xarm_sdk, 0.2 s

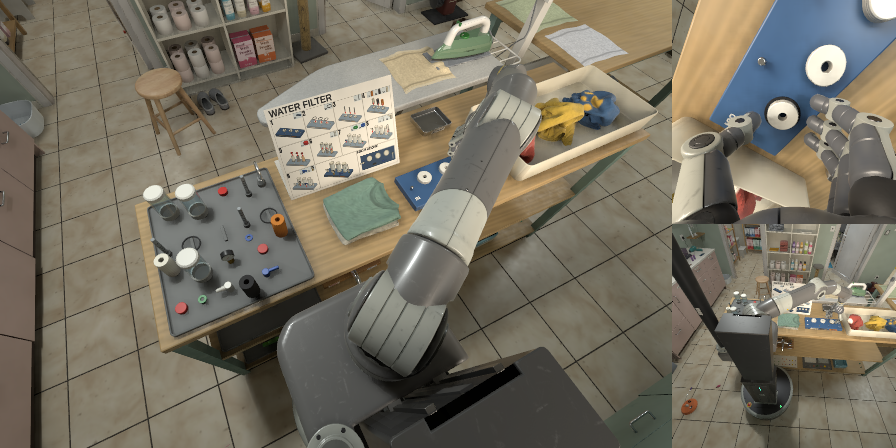R 478 -622 69, -1 0 -100, 83 56 -1, 63, tips 0 -44 176, 30 42 178, 0 42 178, -30 42 178. Base. Head -26 60. Camera 0 126 894, 45 -22 -87, -44 -90 0
arm.set_servo_cartesian([478.4, -622.4, 68.7, -179.7, -0.1, 124.2])
arm.set_gripper_position(351)
arm.move_thumb(0.0, -43.9, 176.2)
arm.move_index(30.3, 42.2, 178.0)
arm.move_middle(0.0, 42.3, 178.3)
arm.move_ring(-30.3, 42.3, 178.0)
base.move(0.0, 0.0, 0.0)
head.move(-26.0, 59.9)

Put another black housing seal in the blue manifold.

arm.set_servo_cartesian([482.1, -589.9, 95.5, -179.7, -0.2, 124.2])
arm.set_gripper_position(355)
arm.move_thumb(0.0, -44.3, 176.2)
arm.move_index(30.3, 42.4, 178.1)
arm.move_middle(0.0, 42.4, 178.4)
arm.move_ring(-30.3, 42.7, 178.0)
base.move(0.1, 0.0, 0.0)
